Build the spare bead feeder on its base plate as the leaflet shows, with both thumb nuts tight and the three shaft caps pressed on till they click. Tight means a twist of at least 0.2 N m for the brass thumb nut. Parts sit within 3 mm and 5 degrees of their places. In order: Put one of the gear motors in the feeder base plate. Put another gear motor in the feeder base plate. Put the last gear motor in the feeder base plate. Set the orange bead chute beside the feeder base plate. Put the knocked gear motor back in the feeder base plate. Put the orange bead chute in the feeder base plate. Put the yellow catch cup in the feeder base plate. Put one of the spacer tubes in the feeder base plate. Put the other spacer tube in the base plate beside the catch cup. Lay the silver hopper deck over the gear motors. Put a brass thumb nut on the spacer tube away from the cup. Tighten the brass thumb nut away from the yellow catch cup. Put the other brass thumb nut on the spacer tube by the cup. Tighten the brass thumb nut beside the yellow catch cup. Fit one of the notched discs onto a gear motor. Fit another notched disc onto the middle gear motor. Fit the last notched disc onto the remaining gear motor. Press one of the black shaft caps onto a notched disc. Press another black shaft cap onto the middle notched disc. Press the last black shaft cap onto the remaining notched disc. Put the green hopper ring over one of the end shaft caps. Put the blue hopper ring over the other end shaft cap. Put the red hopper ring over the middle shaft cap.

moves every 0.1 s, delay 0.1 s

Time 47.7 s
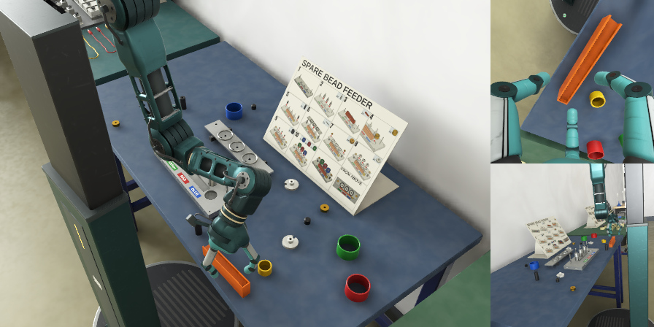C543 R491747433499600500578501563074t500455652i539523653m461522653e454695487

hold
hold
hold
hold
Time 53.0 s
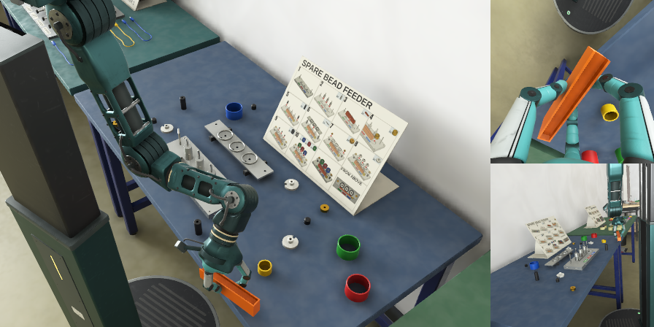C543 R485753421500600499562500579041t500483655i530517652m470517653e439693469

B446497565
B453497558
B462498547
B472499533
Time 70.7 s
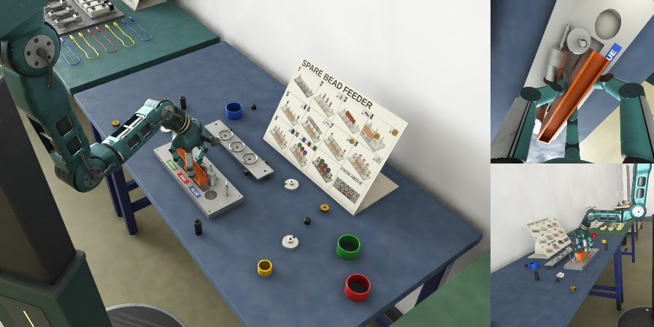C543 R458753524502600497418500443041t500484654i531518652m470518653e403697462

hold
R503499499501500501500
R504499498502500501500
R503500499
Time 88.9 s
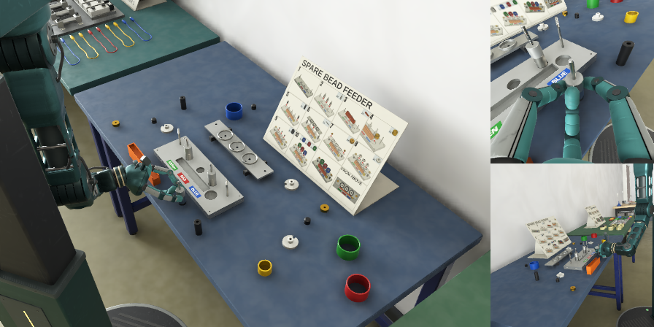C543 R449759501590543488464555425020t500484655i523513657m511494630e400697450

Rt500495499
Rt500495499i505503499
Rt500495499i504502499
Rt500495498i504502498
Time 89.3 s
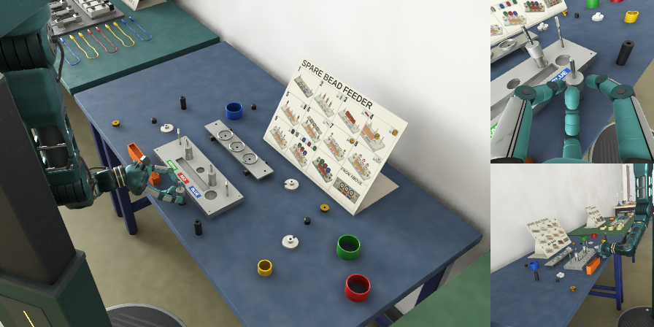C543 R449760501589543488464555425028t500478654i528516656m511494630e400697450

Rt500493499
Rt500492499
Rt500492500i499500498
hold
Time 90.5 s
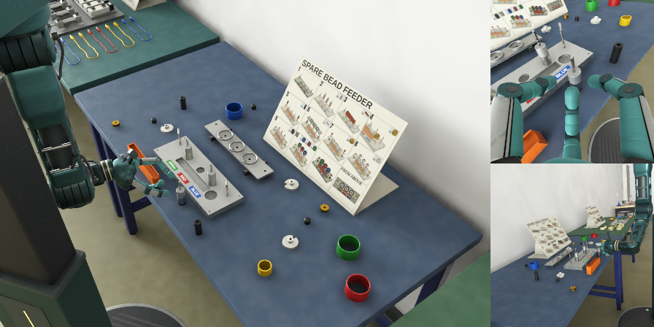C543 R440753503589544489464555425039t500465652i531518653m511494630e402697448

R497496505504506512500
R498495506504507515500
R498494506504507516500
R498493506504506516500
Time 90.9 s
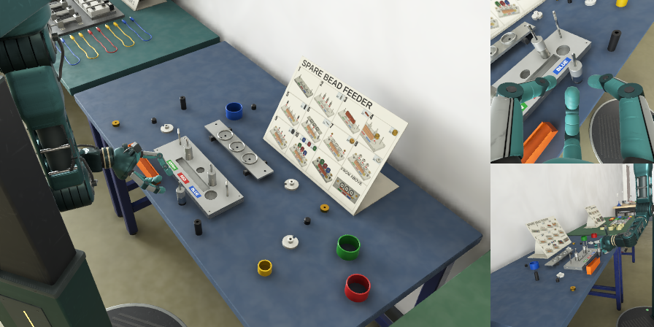C543 R438752505578560484447551432039t500465652i531518653m511494630e402696446

R499492505504506516500
R500492503504506516500
R501492502504505516500
R503491502505505516500
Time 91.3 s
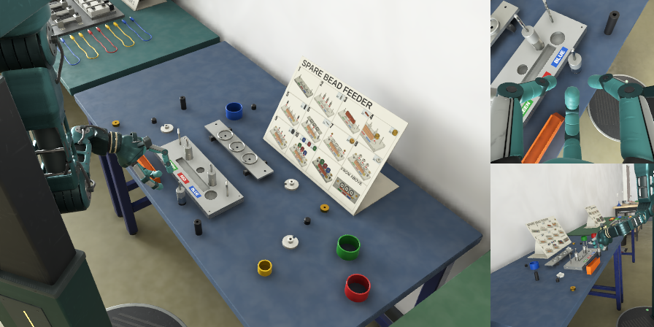C543 R437749506560578482430539440039t500465652i531518653m511494630e401696443

R505489500505505516500
R507489498505505516500
R509489496505504516500
R511489495505504516500
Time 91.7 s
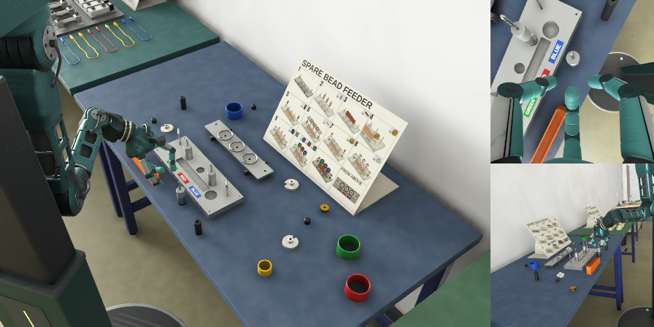C543 R439745506537592485418524448039t500465652i531518653m511494630e398696440

R515489492506505516500
R518489490507505515500
R519489489507504514500
R519489489506503512500
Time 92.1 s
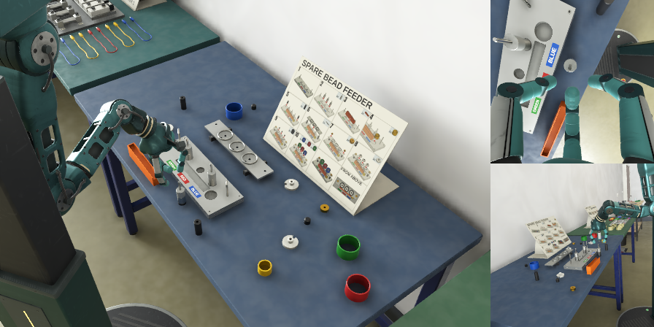C543 R445740503513599492411508456039t500465652i531518653m511494630e392695441

R517490490505502509500
R513492492504501506500
R508495496503501503500
hold
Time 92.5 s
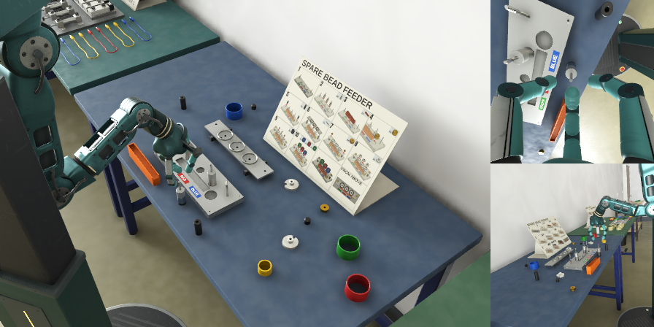C543 R451736499500600500409500458039t500465652i531518653m511494630e390696447

hold
hold
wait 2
R499501500
hold
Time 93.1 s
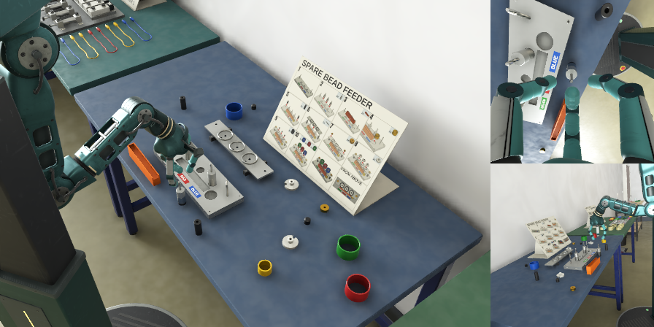C543 R452736499500600500409500459039t500465652i531518653m511494630e390696447

hold
hold
Rt500501500i499499499m462522522
Rm460523522
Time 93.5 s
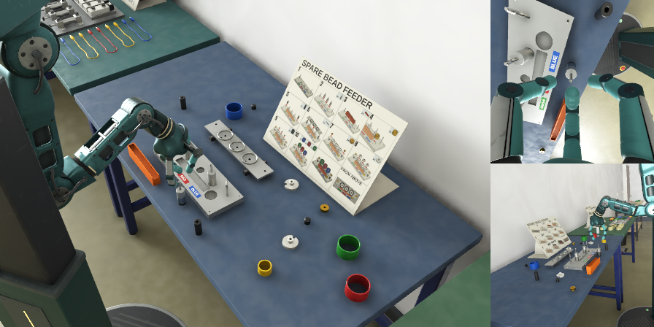C543 R451737499500600500409500459038t500465652i531518653m510494631e389696447

R500499500i499499500
R500498500m485509504
R500499500
R500501500
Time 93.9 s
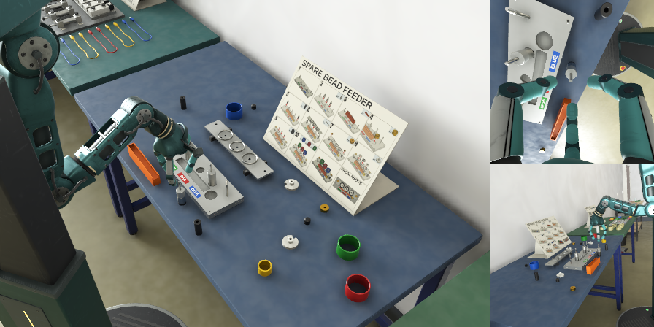C543 R451736499500600500409500459050t500466652i529517652m472516652e390696447

R500501500
R500499500
R500499500
R500501500
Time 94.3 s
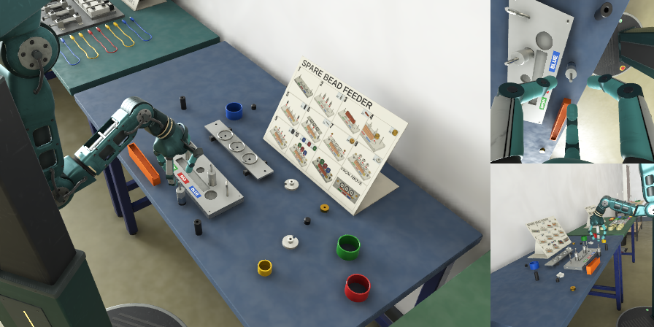C543 R451736499500600500409500459051t500466652i529517653m471517652e390696447

R500501500
R500499500
R500499500
R500501500
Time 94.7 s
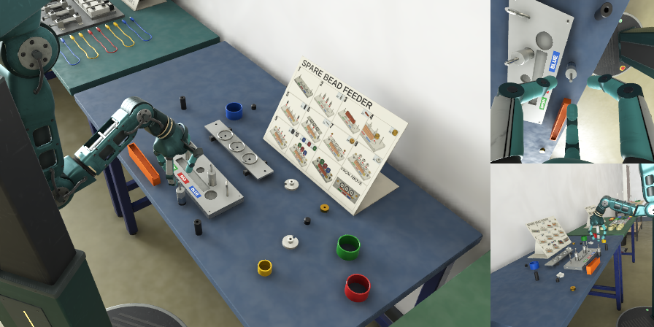C543 R451736499500600500409500459051t500466652i529517653m471517652e390696447

R500501500
R500499500
R500499500
R500501500
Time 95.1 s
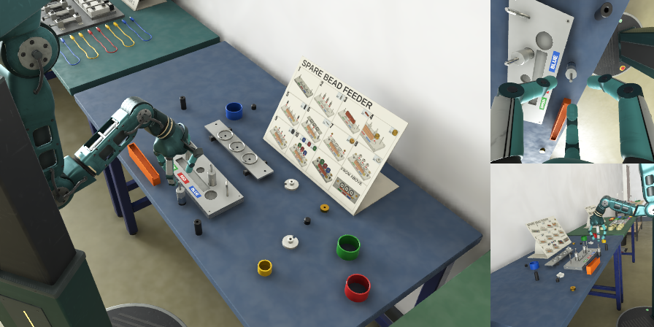C543 R451736499500600500409500459051t500466652i529517653m471517652e390696447

hold
hold
hold
R501512500t500504500i496498500m504498500
R501525500
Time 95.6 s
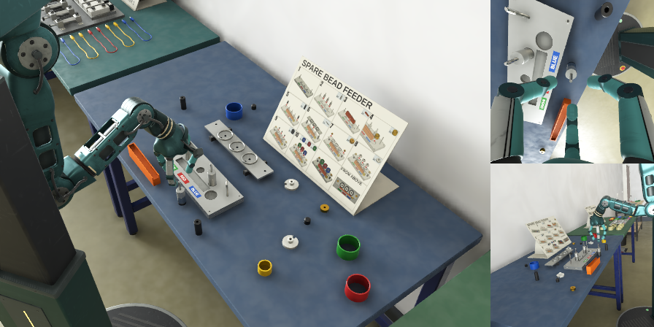C543 R451737499500600500409500459051t500466652i529517653m471517652e389696447

R501534500t500501500i499500500m501500500
R502536500500500500500t500504499i494497498m505497499
R501531500t500502500i499499500m501499500
R500523500t500504499i494496498m506497498
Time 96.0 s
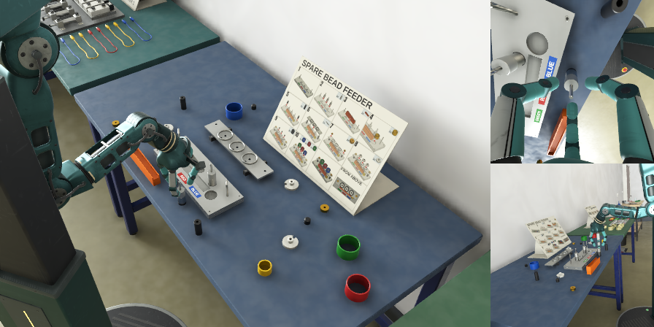C543 R452750499500600500409500459044t500469652i526515652m474515652e388696446

R500512500t500500501i502501501m499501501
R500504500t500499501
hold
hold
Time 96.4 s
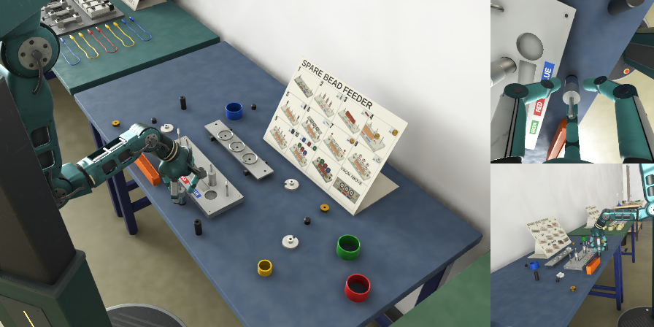C543 R452756499500600500409500459040t500471652i524514652m476514652e388696446

hold
hold
R500499500
R501499500
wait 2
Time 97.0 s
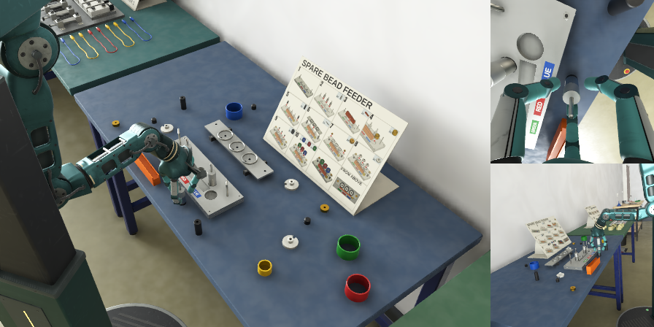C543 R452756499500600500409500459042t500471653i525515653m475515653e388696446

hold
Rt500505500i496497500m505497500
hold
Rt500506500i495497500m505497500
Rt500505500i495497500m505497500
Rt500505500i495497500m505497500
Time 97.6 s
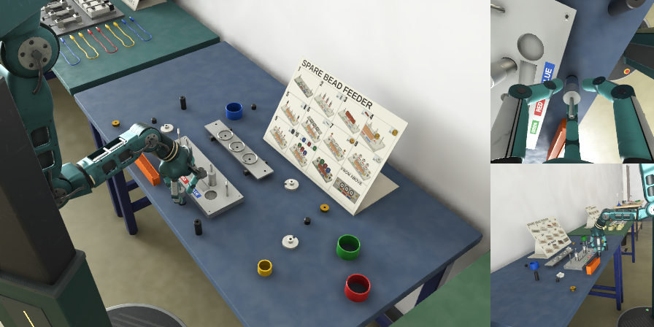C543 R452756499500600500409500459032t500476653i522512653m479512653e388696446

Rt500505500i495497500m505497500
Rt500505500i495497500m505497500
Rt500501500i495497500m501500500
R500500500t500506497i493496496m509495495
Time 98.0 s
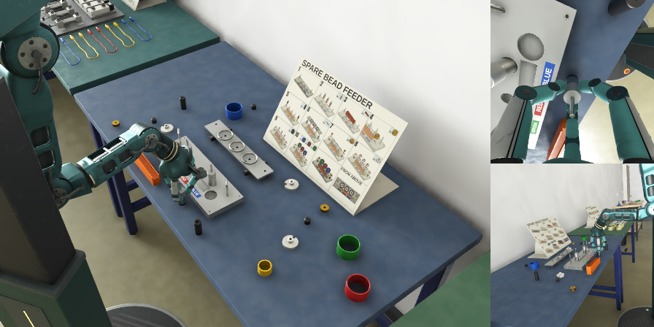C543 R452756499500600500409500459022t500481653i517510653m483510654e388696446

Rt500511494i487492492m516491491
Rt500512494m516491491
hold
R500493501i487493493
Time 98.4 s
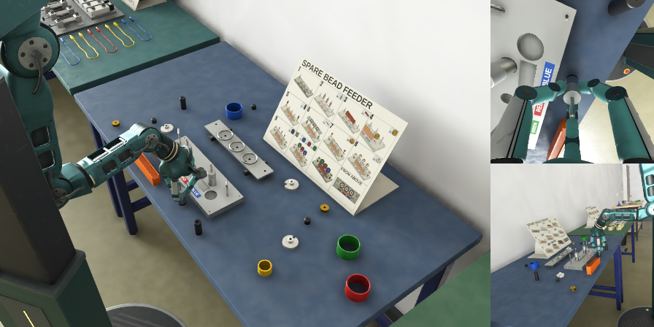C543 R452756499500600500409500459020t500482652i515509652m484509653e388696446

R500480501
R503470509500499500500
R509466523
R515472537500498500500t500512495i485492492m517490491
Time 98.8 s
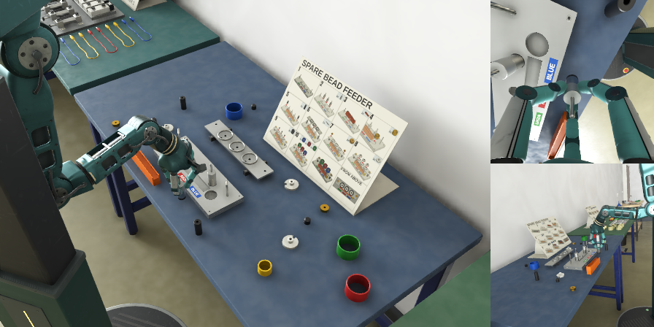C543 R453749501500600500409500458019t500482652i515509652m484509653e389696447

R519486546t500513494i483491490m518489489
R519499548499499501500t500515493i482490489m520488488
R517508544500499501500i482490489
R513513533i482490489
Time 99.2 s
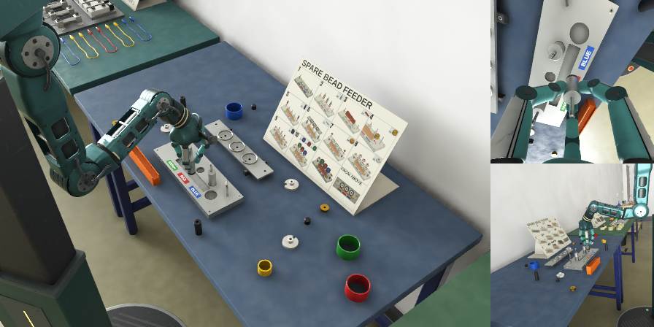C543 R460742519500600499410499456019t500482652i515509652m484509653e403697461

R507517518501499499500
R503514507
hold
R500501500
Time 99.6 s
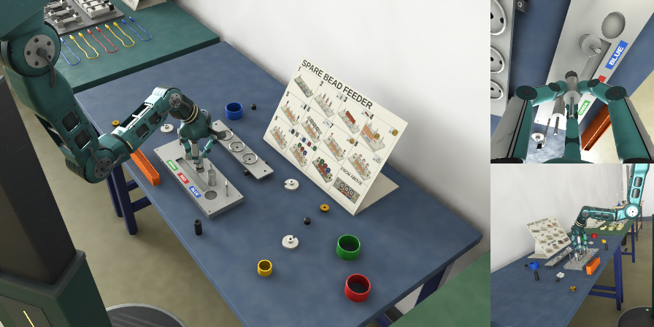C543 R464748528500600500411500455019t500482652i515509652m484509653e408696468

hold
hold
R500501500
R500502500
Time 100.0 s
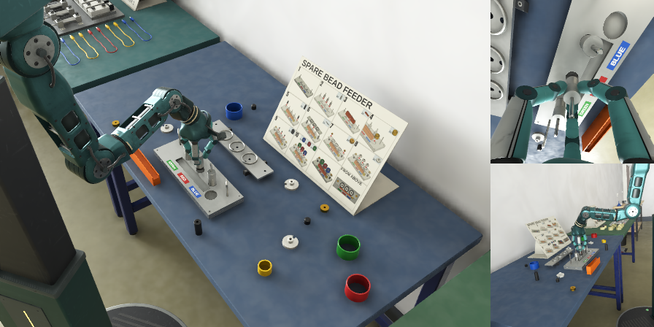C543 R464749529500600500411500455019t500482652i515509652m484509653e408696468

R501504500
R501504500
R500504500
R500504500
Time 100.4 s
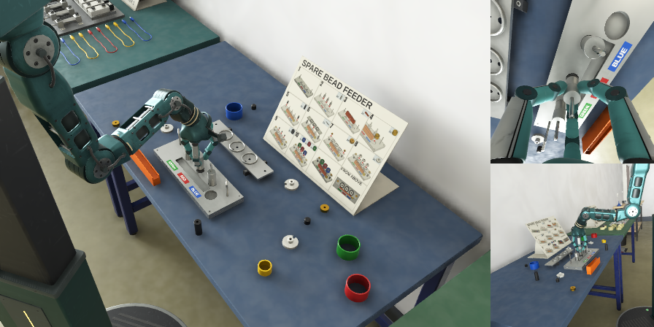C543 R464750529500600500411500455019t500482652i515509652m484509653e408696468

R500505500
R500504500
R500504500
R500504500
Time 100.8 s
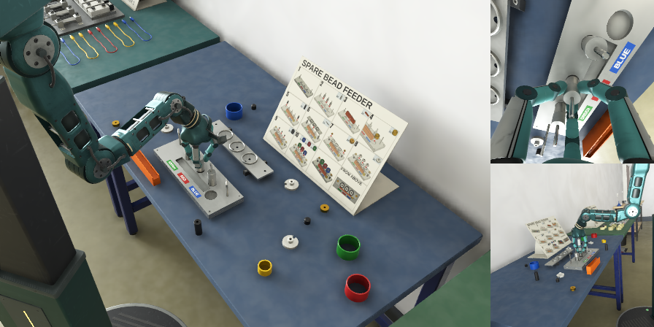C543 R464752529500600500411500455019t500482652i515509652m484509653e408696468

R500503500
hold
hold
Rt500508497i490495495m510493495
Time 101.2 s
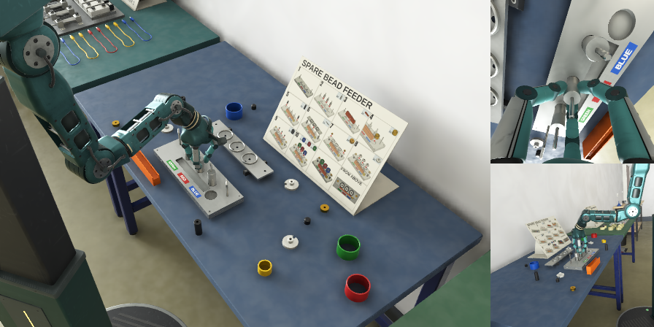C543 R464753529500600500411500455019t500482652i515509652m484509653e408696468

Rt500501500i499500500m501500500
R500500500t500499500i501500500m499500500
Rt500498500i501501500m499501500
R500499500t500498499i501501499m499501499
R500495500t500498500i502501500m498501500
R500485500t500492500i507504500m493504500
R498474500t500487500i511507500m489506500
